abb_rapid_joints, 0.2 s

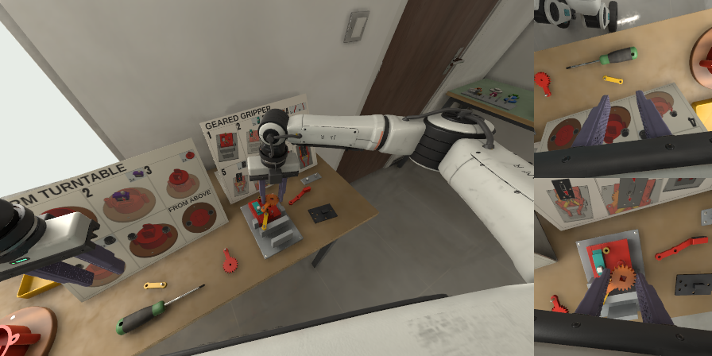R joints 82 25 -92 92 -98 85 -111, 470 -87 96, 0 0 -100, -4 -100 0, 44. L joints 60 78 -58 138 -92 96 71, 300 300 168, 0 0 -100, -23 97 0, 45. Torso joints 402. Base. Head -10 49. Camera 147 -14 568, 65 -12 -75, -17 -98 0
T_ROB_R: MoveAbsJ [81.5,25.1,-91.5,91.7,-97.7,85.2,-110.8], vmax, fine, tool0;
T_ROB_R: g_MoveTo 44.2;
T_ROB_L: MoveAbsJ [60.1,78.5,-57.9,138.0,-91.8,96.1,70.9], vmax, fine, tool0;
T_ROB_L: g_MoveTo 45.1;
Set_torso [401.6];
Set_base [0.0,0.0,0.0];
Set_head [-10.0,48.6];

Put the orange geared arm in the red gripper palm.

T_ROB_R: MoveAbsJ [81.9,20.4,-92.2,89.2,-97.7,84.9,-125.5], vmax, fine, tool0;
T_ROB_R: g_MoveTo 34.2;
T_ROB_L: MoveAbsJ [60.1,78.5,-57.9,137.9,-91.8,96.0,70.8], vmax, fine, tool0;
